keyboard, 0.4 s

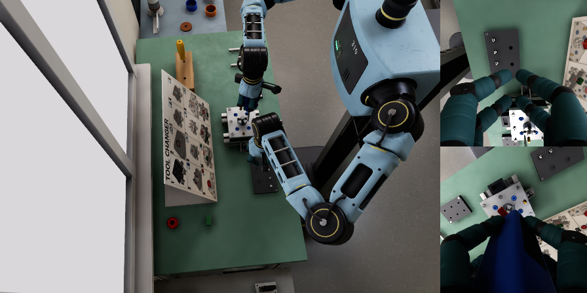R 75 1001 614, 0 100 0, -37 0 -93, 19, tips 20 -17 130, 19 18 130, -19 17 130, -19 -17 130. L 107 1073 440, 0 100 -1, -100 0 -1, 3, tips 19 10 131, 19 -10 131, -19 -9 131, -19 10 131. Base. Camera 2106, -2 91 41, 100 2 0

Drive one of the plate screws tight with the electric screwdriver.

R> d20 f22 s17 x15 thumb -1 0 1
